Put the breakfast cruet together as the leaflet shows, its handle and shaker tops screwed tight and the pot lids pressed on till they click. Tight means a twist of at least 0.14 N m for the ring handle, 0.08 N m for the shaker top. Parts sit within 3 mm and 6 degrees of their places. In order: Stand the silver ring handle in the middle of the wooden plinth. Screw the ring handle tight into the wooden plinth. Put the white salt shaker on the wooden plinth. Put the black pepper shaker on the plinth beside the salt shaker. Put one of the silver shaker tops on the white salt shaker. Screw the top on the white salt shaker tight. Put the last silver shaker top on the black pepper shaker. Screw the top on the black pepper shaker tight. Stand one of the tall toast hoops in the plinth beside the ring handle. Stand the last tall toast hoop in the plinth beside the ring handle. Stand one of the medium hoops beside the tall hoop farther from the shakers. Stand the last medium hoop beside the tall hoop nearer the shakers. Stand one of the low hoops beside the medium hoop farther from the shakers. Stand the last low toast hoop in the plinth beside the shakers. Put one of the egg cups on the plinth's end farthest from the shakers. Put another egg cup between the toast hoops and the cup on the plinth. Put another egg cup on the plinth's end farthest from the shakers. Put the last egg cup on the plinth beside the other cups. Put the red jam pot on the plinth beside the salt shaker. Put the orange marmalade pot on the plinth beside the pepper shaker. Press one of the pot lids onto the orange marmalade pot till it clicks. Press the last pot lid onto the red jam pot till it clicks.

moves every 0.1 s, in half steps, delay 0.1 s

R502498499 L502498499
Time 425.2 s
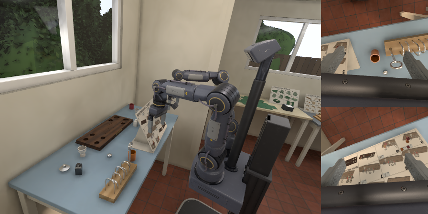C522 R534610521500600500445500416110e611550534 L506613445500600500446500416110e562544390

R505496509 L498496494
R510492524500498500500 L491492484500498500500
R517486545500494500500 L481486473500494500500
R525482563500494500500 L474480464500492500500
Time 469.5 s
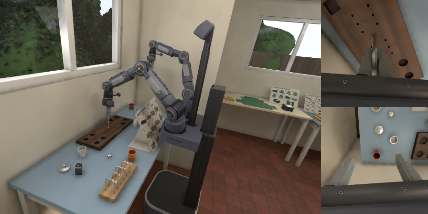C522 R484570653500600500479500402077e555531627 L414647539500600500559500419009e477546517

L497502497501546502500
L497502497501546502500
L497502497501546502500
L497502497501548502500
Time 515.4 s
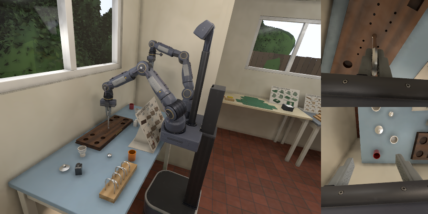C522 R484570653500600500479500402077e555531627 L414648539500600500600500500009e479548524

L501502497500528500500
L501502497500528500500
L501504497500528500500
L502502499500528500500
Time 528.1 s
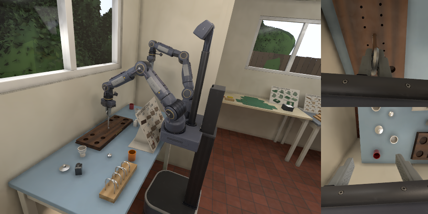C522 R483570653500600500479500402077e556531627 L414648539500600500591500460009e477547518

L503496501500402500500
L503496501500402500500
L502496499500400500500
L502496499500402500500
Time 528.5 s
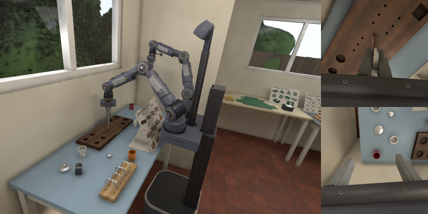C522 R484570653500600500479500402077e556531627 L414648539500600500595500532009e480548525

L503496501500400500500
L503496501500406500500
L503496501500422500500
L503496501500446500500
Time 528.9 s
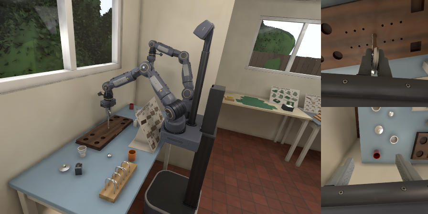C522 R484570653500600500479500402077e556531627 L414648539500600500549500587009e482550532

L503496501500470500500
hold
hold
L503496501500500500540
L503496501500500500540
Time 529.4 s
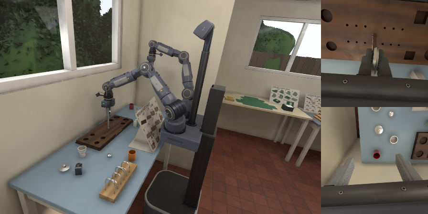C522 R484570653500600500479500402077e556531627 L414648539500600500531500595009e483551534

L503496501500502500540
L502496499500502500540
L503500497500500500534
L502500495
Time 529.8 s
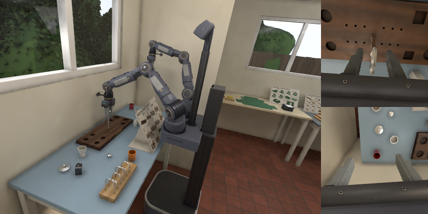C522 R484570654500600500479500402077e556531627 L414647539500600500532500595048e483551534

hold
L501498497
L502498499500504500500
L502498499500524500500
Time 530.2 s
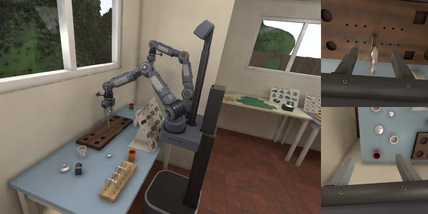C522 R484570653500600500479500402077e556531627 L414648539500600500532500595061e483551534

L501498497500550500500
L501500497500576500500
L501500497500592500500
L501498497500602500500
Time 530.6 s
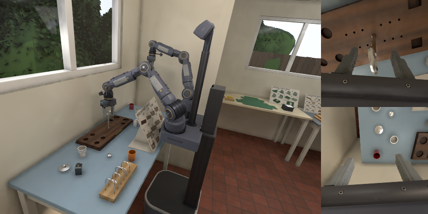C522 R484570653500600500479500402077e556531627 L414648539500600499569500572061e482550531

L501498497500604500500
L503498497500602500500
L503498497502602499500
L502498499502602499500
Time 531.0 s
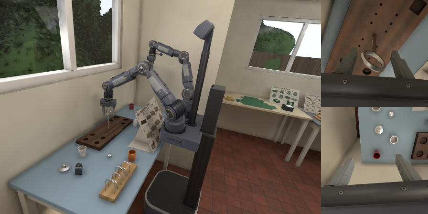C522 R484570653500600500479500402077e555531627 L414648539500600499600500503061e479547524

L502500499500604500500
L502498499500604500500
L502498499500604500500
L502500499500602500500
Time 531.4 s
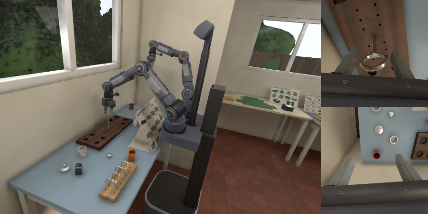C522 R484570653500600500479500402077e555531627 L414648539500600500573500431061e477546517

L501500497500604500500
L501500497500602500500
L502498499500602500500
L502498499500602500500
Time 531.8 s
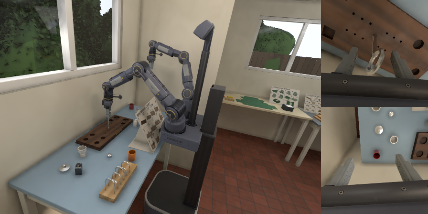C522 R484570653500600500479500402077e555531627 L414648539500600500502500400061e474547510

L501498497500602500500
L501498497500602500500
L502498499500602500500
L502500499500602500500
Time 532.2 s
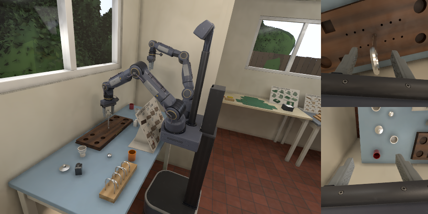C522 R484570653500600500479500402077e556531627 L414648539500600500432500427061e472548504

L501500497500602500500
L502498499500602500500
L502498499500602500500
L502500499500604500500
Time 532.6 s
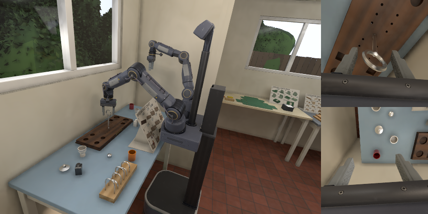C522 R484570653500600500479500402077e556531627 L414648539500600500400500497061e469549499

L502500499500602500500
L502500499500602500500
L504500498500600500500
L503498497500604500500
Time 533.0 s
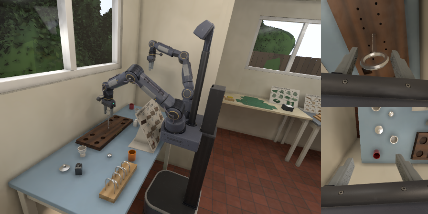C522 R484570653500600500479500402077e555531627 L414648539500600500427500568061e467552494

L501498497500602500500
L501498497500604500500
L502498499500598500500
L502498499500580500500
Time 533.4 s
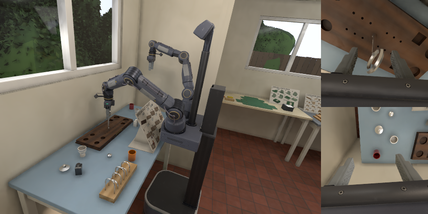C522 R484570653500600500479500402077e555531627 L414648539500600500496500600061e465555489

L502498499502558499500
L502498499502530499500
L502500499500508500500
hold
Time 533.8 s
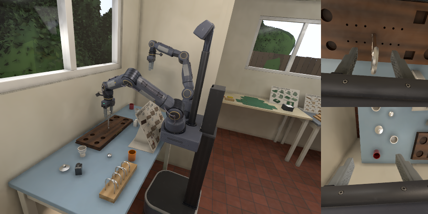C522 R484570653500600500479500402077e555531627 L414648539501600500532500595061e464557487

L502498499500500500460
L501498497500500500460
L501498497500500500460
hold
hold
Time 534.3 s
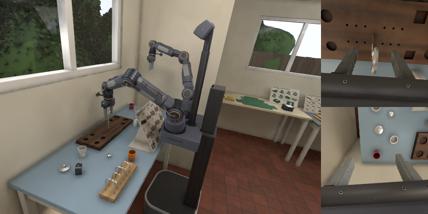C522 R484570653500600500479500402077e555531627 L414648539501600500532500595059e464557487

L502498499500500500460
L502498499500500500463
hold
hold
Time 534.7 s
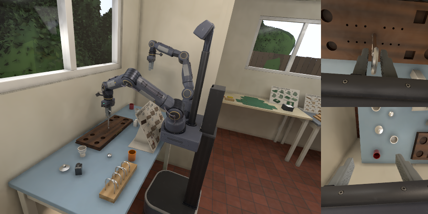C522 R484570653500600500479500402077e555531627 L414648539501600500532500595019e464557487

hold
hold
hold
L502500499501476502500
L504500498501448502500
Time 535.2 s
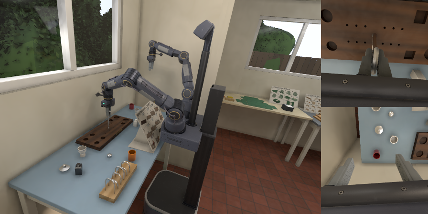C522 R484570653500600500479500402077e555531627 L414648539501600500530500595009e464557487

L504500498500424500500
L504500498500406500500
L504500498500398500500
L502500499500396500500
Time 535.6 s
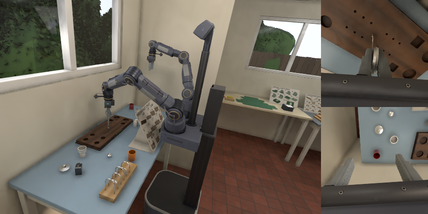C522 R484570653500600500479500402077e555531627 L414648539500600500469500595009e465555489

L502500499500398500500
L502500499500396500500
L504500500500398500500
L504500500500396500500
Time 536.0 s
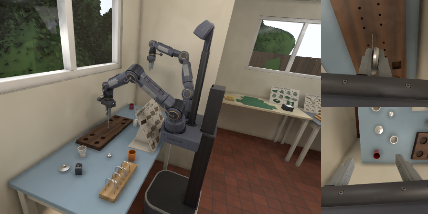C522 R484570653500600500479500402077e555531627 L414648539500600500411500546009e467552494

L504500498500396500500
L502500499500398500500
L502500499500398500500
L502500499500398500500
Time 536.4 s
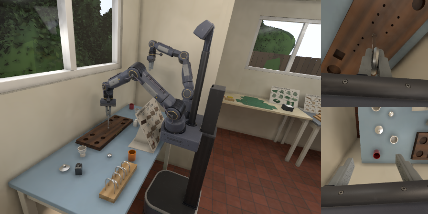C522 R484570653500600500479500402077e555531627 L414648539500600500405500469009e470549499

L503500501500398500500
L503500501500396500500
L503500501500398500500
L503500501500396500500
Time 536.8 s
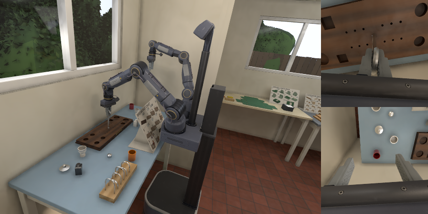C522 R484570653500600500479500402077e555531627 L414647539500600500454500411009e472547505

L503500501500398500500
L503502501500398500500
L503500501500398500500
L503500501500398500500
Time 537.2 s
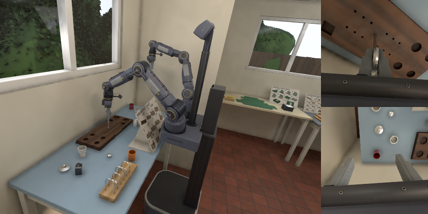C522 R484570653500600500479500402077e555531627 L414647539500600500529500404009e475546511

L503500501500396500500
L503500501500396500500
L502502499500398500500
L502502499500400500500
